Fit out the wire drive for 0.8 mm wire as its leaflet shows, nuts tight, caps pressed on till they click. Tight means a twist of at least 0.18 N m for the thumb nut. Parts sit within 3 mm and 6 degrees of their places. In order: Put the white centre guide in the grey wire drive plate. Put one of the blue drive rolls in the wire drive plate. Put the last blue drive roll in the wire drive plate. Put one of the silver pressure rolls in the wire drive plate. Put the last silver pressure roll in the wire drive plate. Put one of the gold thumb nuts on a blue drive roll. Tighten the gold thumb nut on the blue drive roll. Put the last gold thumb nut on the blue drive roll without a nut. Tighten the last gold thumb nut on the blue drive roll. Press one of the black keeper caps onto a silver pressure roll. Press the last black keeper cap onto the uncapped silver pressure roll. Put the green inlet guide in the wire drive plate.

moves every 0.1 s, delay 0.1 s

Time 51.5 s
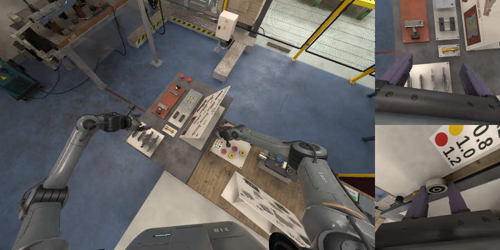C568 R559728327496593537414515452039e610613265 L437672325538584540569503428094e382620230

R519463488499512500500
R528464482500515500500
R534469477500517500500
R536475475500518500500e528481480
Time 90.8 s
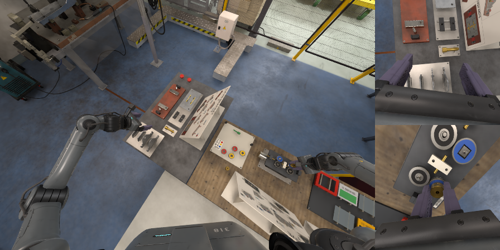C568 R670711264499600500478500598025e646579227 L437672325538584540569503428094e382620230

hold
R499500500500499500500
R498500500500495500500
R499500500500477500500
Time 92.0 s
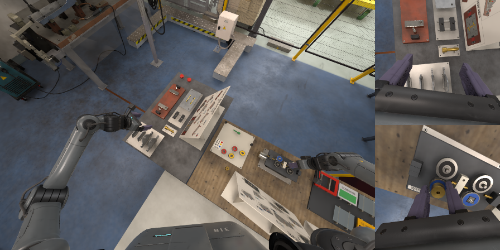C568 R670711264500600500403500477033e646579227 L437672325538584540569503428094e382620230

R500500500500447500500
R500500501500447500500
R500501499500447499500
R500500500500447500500
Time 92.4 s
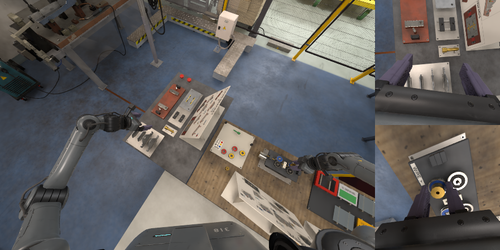C568 R670711264500600500451500413033e646578228 L437672325538584540569503428094e382620230

R500500500500446500500
R500500500500446500500
R500500500500447500500
R500500501500447500500
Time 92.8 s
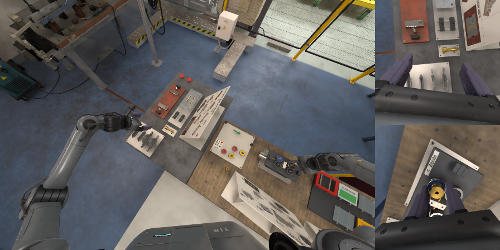C568 R670711264500600500531500405033e646578228 L437672325538584540569503428094e382620230

R500500500500447500500
R500500500500447500500
R500500500500447500500
R500500500500447500500
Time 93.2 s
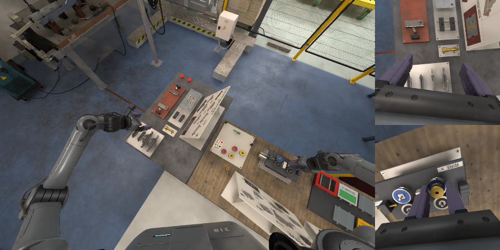C568 R670711264500600500591500458033e646578228 L437672325538584540569503428094e382620230

R500500500500447500500
R500500500500447500500
R500500500500447500500
R500500500500447500500
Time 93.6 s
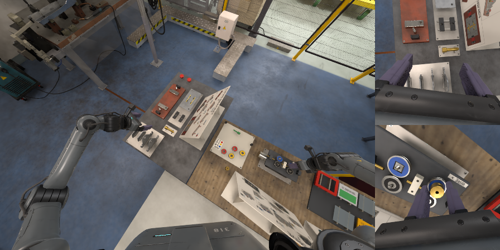C568 R670711264500600500596500528033e646578228 L437672325538584540569503428094e382620230

R500500500500447500500
R500500500500447500500e500498504
R500500500500451500500
R500499501500470500500
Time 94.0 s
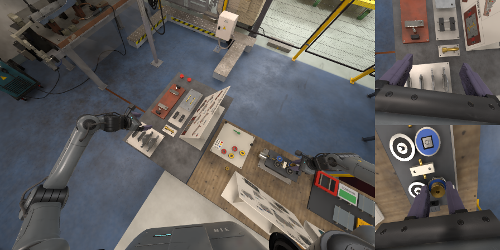C568 R670711264500600501538499593033e646578229 L437672325538584540569503428094e382620230

R500500499499490500500
hold
R500500501500500500466
hold
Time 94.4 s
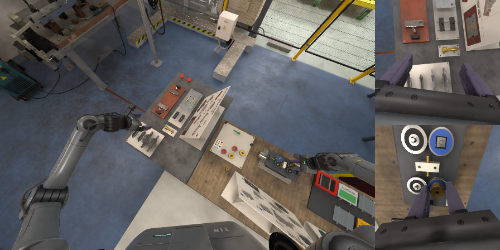C568 R670711264500600500529500596033e646578229 L437673325538584540569503428094e382620230

hold
hold
hold
hold
R500500500500504500500
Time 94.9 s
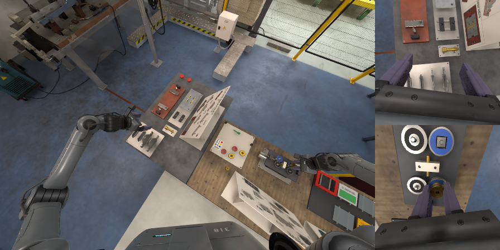C568 R670711264500600500529500596025e646578229 L437673325538584540569503428094e382620230

R500500500500523500500
R500500500500543500500
R500500500500552500500
R500500500501553500500
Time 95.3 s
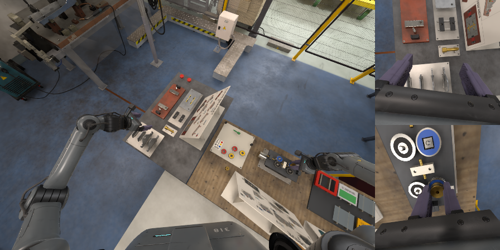C568 R670711264500600500568500574025e646578229 L437673325538584540569503428094e382620230

R500500500501553500500
R501500500500553500500
R501500500500553500500
R501500500500553500500
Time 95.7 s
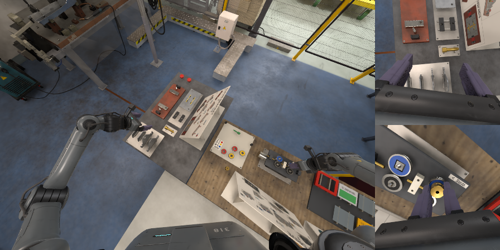C568 R669711264500600500600500501025e646578228 L437673325538584540569503428094e382620230

R501500500500553500500
R501500500500553500500
R501500500500553500500
R501500500500554500500
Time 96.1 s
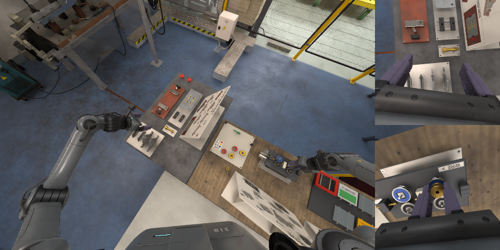C568 R669711264500600500569500427025e646579228 L437673325538584540569503428094e382620230

R501500500500554500500
R501500500500553500500
R501500500500553500500
R501500500500553500500
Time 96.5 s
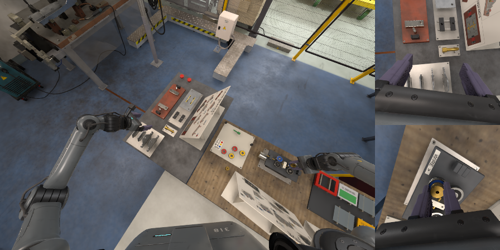C568 R669711264500600500503500400025e646579227 L437673325538584540569503428094e382620230

R501500500500553500500
R501500499500553500500
R501500499500553500500
R501500499500553500500e500498502
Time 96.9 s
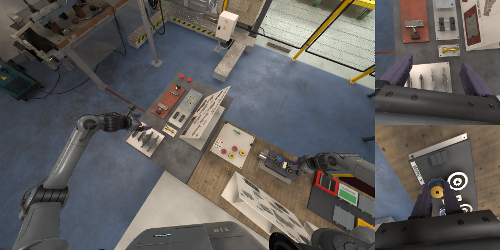C568 R669711264500600500422500437025e646579227 L437672325538584540569503428094e382620230

R501500499500553500500
R501500499500553500500
R501500499500554500500
R501500499500554500500
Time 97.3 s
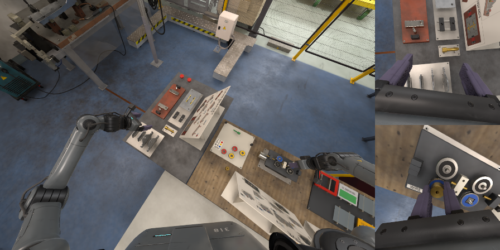C568 R670711264500600500401500514025e646579227 L437672325538584540569503428094e382620230

R501500499500553500500
R501500499500553500500
R500500499500553500500
R500500499500549500500
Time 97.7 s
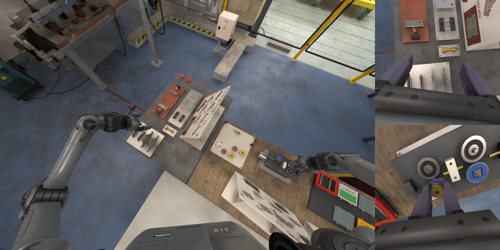C568 R670711264500600500443500582025e646579227 L437672325538584540569503428094e382620230

R500500499500530500500
R500500500500510500500
hold
hold
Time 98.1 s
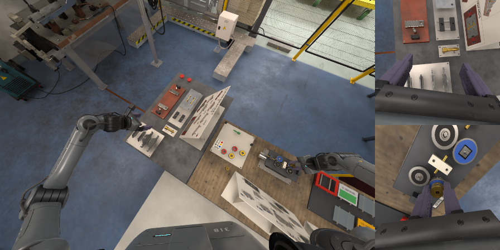C568 R670711264500600500477500597025e646579227 L437672325538584540569503428094e382620230

R500500500500500500514
R500500499500500500508
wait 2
R500500500
hold
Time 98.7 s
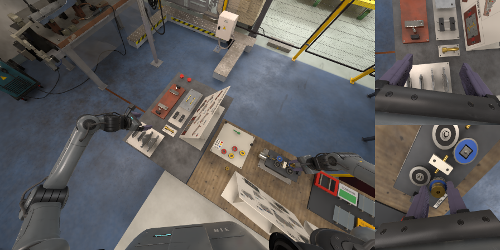C568 R670711263500600500477500597033e646579227 L437672325538584540569503428094e382620230

R500500501500488500500
R500500500500466500500
R500500500500451500500
R500500500500447500500
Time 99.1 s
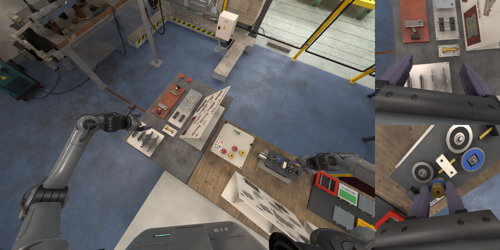C568 R670711264500600500437500578033e646579227 L437672325538584540569503428094e382620230

R500500500500447500500
R500500500500447500500
R500500500500447500500
R500500500499447500500
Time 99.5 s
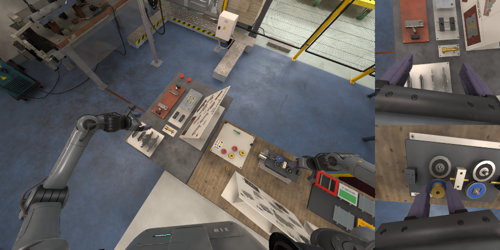C568 R670711264500600500400500507033e646579227 L437672325538584540569503428094e382620230

R500500500499447500500
R500500500500447500500
R500500500500447500500e500497503
R500500500500447500500
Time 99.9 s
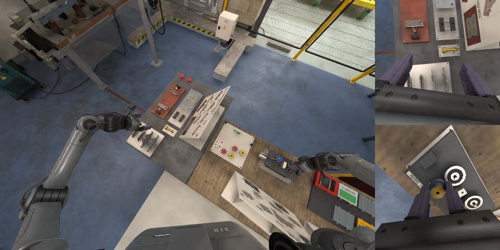C568 R670711263500600499427500432033e646579228 L437672325538584540569503428094e382620230

R500499502500447500500
R500500499500447500500
R500500499500447500500
R500500500500447500500
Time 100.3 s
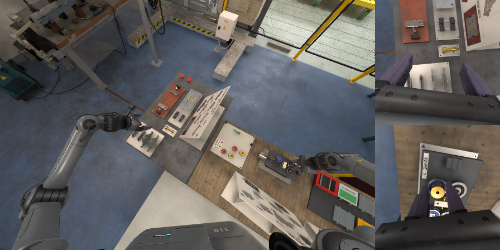C568 R670711264500600500500500400033e646578228 L437672325538584540569503428094e382620230

R500500500500447500500
R500500500500447500500
R500500500500447500500
R500500500500447500500
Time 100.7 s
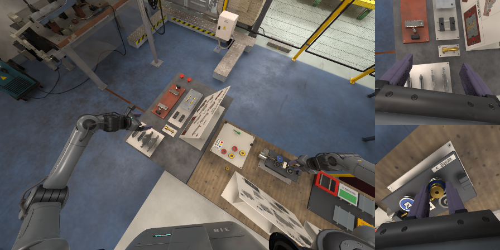C568 R670711264500600500573500432033e646578228 L437672325538584540569503428094e382620230

R500500500500447500500
R500500500500447500500
R500500500500447500500
R500500500500447500500
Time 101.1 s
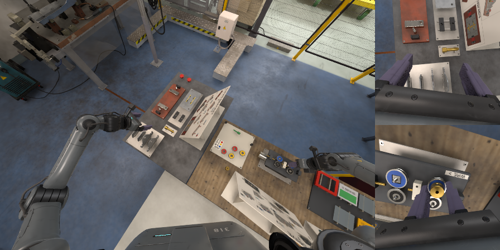C568 R670711264500600500600500508033e646578228 L437672325538584540569503428094e382620230

R500500500500447500500
R500500500500447500500
R500500500500446500500e500498504
R500500500500446500500
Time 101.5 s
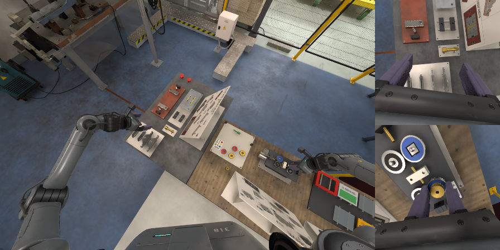C568 R670711263500600500562500579033e646578229 L437672325538584540569503428094e382620230

R500500502500459500500
R501500499499482500500
hold
R500500500500500500500
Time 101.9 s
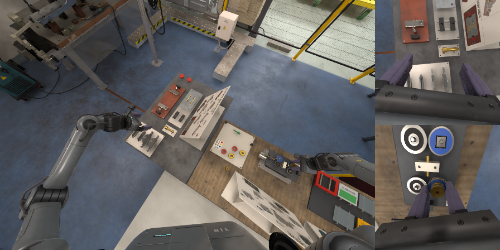C568 R670711264500600500529500596033e646578229 L437672325538584540569503428094e382620230

R499500500500500500466
hold
hold
R501500500
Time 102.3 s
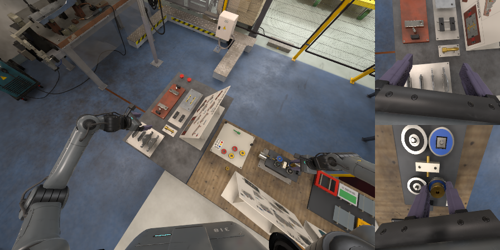C568 R670711264500600500529500596029e646578229 L437672325538584540569503428094e382620230

hold
hold
R500500500500512500500
R500501500500534500500
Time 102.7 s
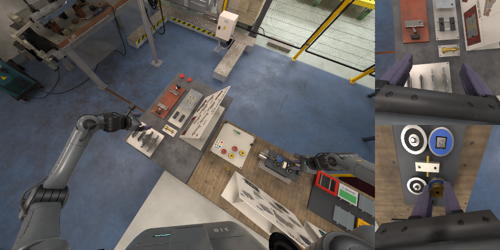C568 R670711264500600500536500593025e646578229 L437672325538584540569503428094e382620230

R501501500500549500500
R501501500500553500500
R501501500500553500500
R501501500500553500500
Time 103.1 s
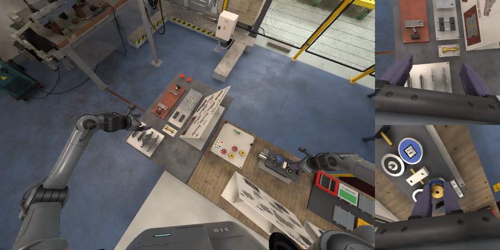C568 R670711264500600500591500541025e646578229 L437672325538584540569503428094e382620230

R501501500500553500500
R501501500500554500500
R501501500500554500500
R501501500500553500500
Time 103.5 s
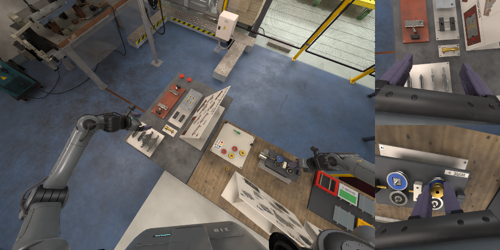C568 R669711264500600500592500460025e646578228 L437672325538584540569503428094e382620230

R501501500500553500500
R501501500500554500500
R501501500500554500500
R501501500500553500500
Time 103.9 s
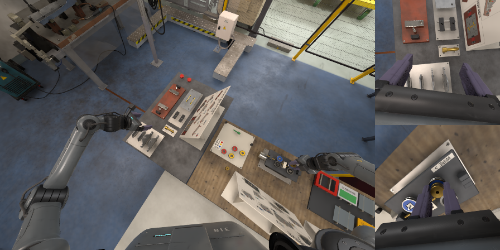C568 R669711264500600500534500406025e646579228 L437672325538584540569503428094e382620230

R501501500500553500500
R501501500500554500500
R501501500500554500500
R501501500500553500500
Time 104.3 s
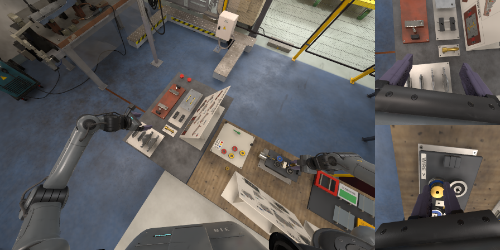C568 R669711264500600500454500411025e646579227 L437672325538584540569503428094e382620230

R501501499500553500500e500499503
R501501499500554500500
R501501500500554500500
R501501499500553500500
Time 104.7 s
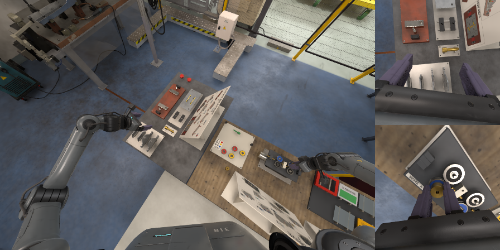C568 R669711264500600500404500474025e646578228 L437672325538584540569503428094e382620230

R501501499500553500500
R501501499500554500500
R501501499500554500500
R501501500500553500500
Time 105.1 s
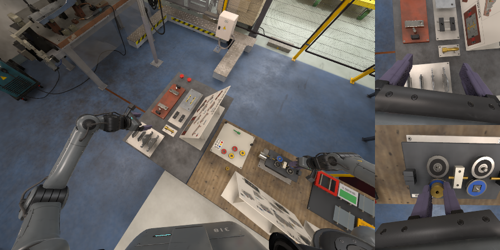C568 R670711264500600500415500553025e646579227 L437672325538584540569503428094e382620230

R501501500500553500500
R501501500500554500500
R501501499500541500500
R501500500500519500500
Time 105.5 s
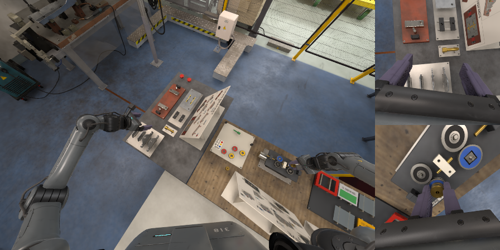C568 R670711264500600500473500596025e646579227 L437672325538584540569503428094e382620230

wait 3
R501500500500500500514
R501500500500500500509
hold
hold
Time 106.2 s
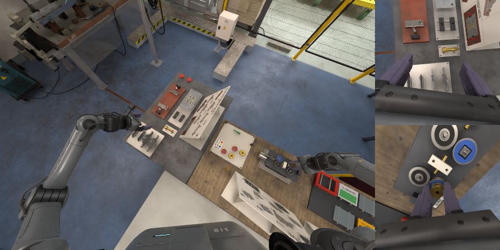C568 R670711264500600500478500597027e646579227 L437672325538584540569503428094e382620230

R499501500
hold
hold
hold
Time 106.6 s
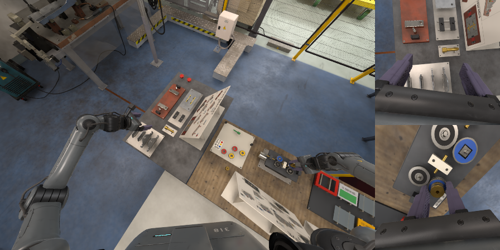C568 R670711264500600500477500597034e646579227 L437672325538584540569503428094e382620230

R500500500500488500500
R500500500500467500500
R500500500500454500500
R500500500500450500500
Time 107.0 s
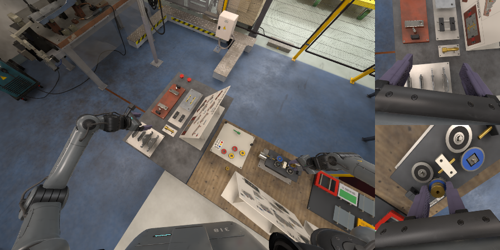C568 R670711264500600500439500579034e646579227 L437672325538584540569503428094e382620230

R500500500500449500500
R500500500500449500500
R500500500500449500500
R500500499499450500500
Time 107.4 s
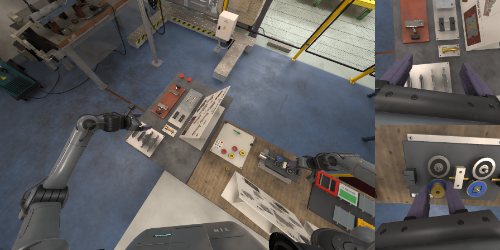C568 R670711264500600500401500512034e646579227 L437672325538584540569503428094e382620230

R500500499499450500500
R500500500500449500500
R500500501500449500500
R500500501500450500500e499496504
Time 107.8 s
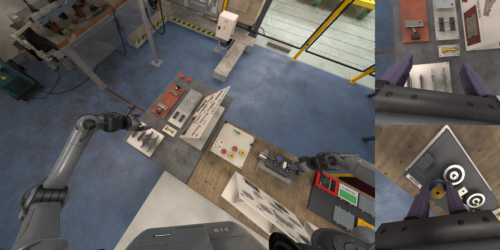C568 R670711263500600500415500447034e646579227 L437672325538584540569503428094e382620230

R500500500500450500500
R500499501500449500500
R500501498500449500500
R500500500500449500500
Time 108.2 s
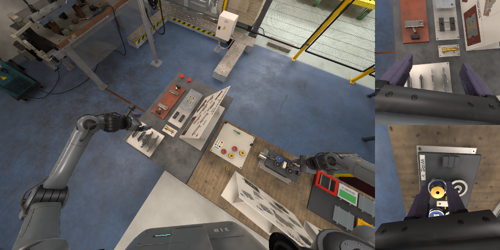C568 R670712264500600500487500401034e646579228 L437673325538584540569503428094e382620230

R500500500500449500500
R500500500500450500500
R500500500500450500500
R500500500500449500500
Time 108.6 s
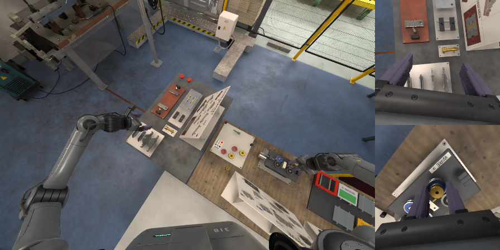C568 R670711264500600500553500415034e646579228 L437673325538584540569503428094e382620230

R500500500500449500500
R500500500500449500500
R500500500500449500500
R500500500500450500500
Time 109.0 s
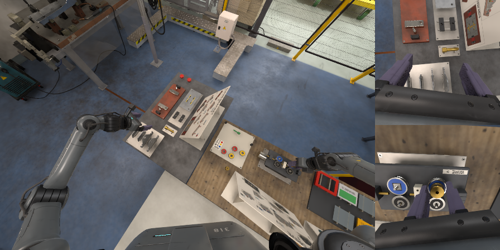C568 R670711264500600500599500487034e646578228 L437673325538584540569503428094e382620230

R500500500500461500500
R500500500500482500500
hold
hold
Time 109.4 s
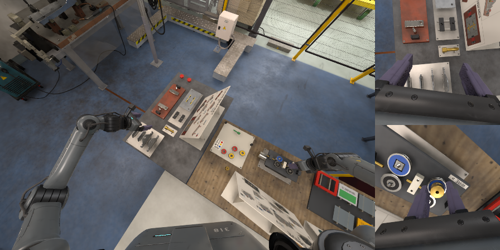C568 R670712264500600500597500523034e646578228 L437673325538584540569503428094e382620230

R500500500500500500466
hold
hold
hold
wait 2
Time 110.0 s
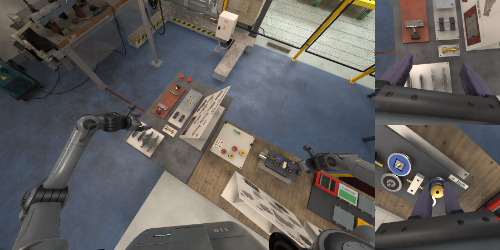C568 R670712264500600500597500523025e646578228 L437673325538584540569503428094e382620230

R501500500500511500500
R501500500500530500500
R501500500500543500500
R501500500500547500500
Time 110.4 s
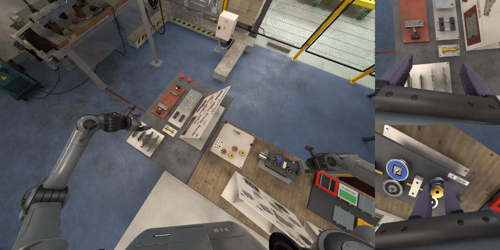C568 R669712264500600500600500493025e646579228 L437673325538584540569503428094e382620230

R501500500500547500500
R501500500500546500500
R501500500500546500500
R501500500500547500500
